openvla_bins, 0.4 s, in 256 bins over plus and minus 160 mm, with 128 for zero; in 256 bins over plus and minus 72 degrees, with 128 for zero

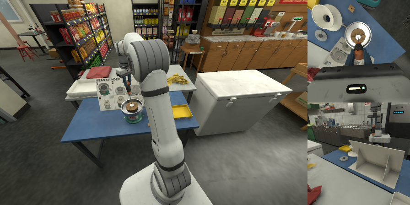R -177 -127 724, -3 73 68, -65 50 -57, 24. Camera 1558, 0 -73 -68

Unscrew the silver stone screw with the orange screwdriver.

127 129 127 128 178 175 32
